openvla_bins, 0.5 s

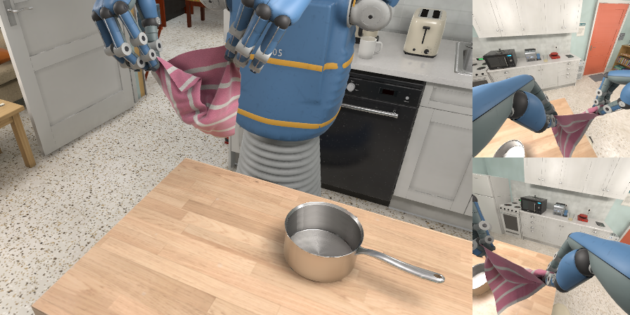R -195 -226 916, 33 86 38, -44 50 -75, 0, tips 25 64 198, 36 85 201, 7 79 199, -22 81 194. L 6 -222 823, -43 61 67, 43 -51 74, 0, tips 26 -67 198, 36 -87 202, 8 -81 199, -22 -81 194. Camera 737, 1 -82 -57

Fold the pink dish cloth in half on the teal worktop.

129 128 127 128 128 128 0 128 128 128 128 128 128 128 128 128 128 128 128 129 128 127 128 128 128 0 128 128 128 128 128 128 128 128 128 128 128 128
